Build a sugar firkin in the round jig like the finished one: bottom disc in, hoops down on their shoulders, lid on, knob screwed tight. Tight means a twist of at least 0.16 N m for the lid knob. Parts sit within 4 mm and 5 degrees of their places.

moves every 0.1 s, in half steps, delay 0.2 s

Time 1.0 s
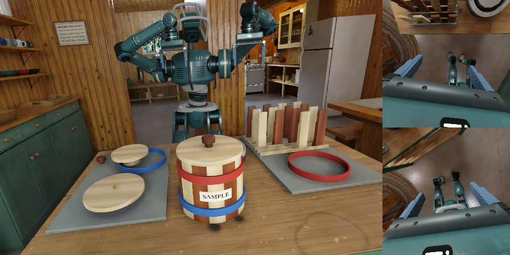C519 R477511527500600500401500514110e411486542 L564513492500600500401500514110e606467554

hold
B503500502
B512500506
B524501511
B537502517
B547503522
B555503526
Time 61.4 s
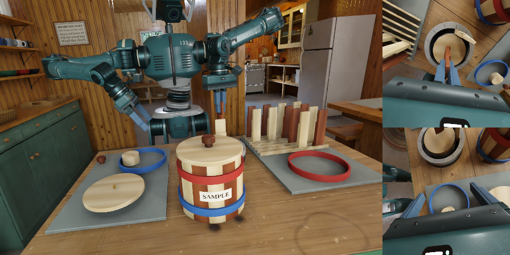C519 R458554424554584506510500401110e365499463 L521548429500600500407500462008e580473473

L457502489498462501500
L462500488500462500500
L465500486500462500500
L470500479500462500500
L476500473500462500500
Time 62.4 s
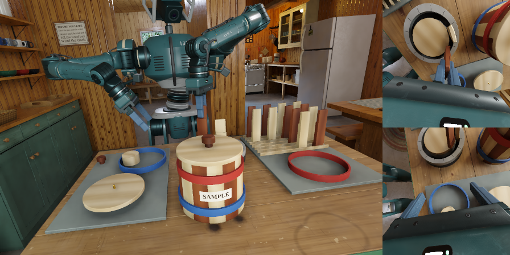C519 R458554424554584506510500401110e365500463 L505549417500600499458499409008e561472462

L529510482
L525514490
L514516495
L505516496
L502512499
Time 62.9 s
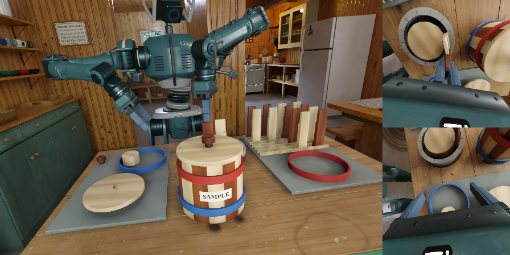C519 R458554424554584506510500401110e365500463 L510551412500600499466499406008e562474462

L500508500
hold
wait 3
L501498502
hold
L502500503
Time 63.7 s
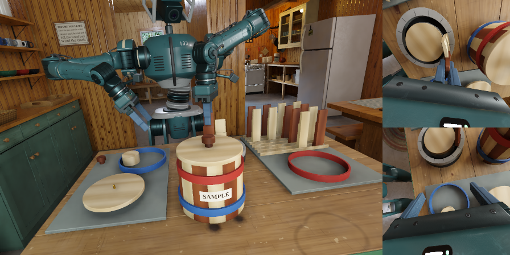C519 R458554424554584506510500401110e365500463 L510553412500600499466499406008e562475461

L504500505
L504502502
L503504500
L501506502
L500508500
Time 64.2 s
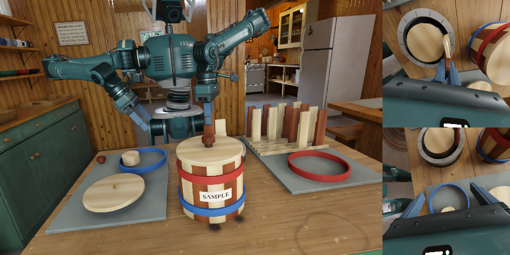C519 R458554424554584506510500401110e365500463 L511553413500600499466499406008e563475462

L500510500
L499512498
L500514500
L502514499
L502512499e496500498
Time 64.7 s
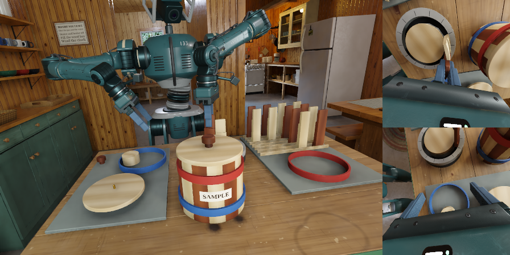C519 R458554424554584506510500401110e365500463 L511556413500600499466499406008e563476461

L502510499
L500506500
L500506500
hold
hold
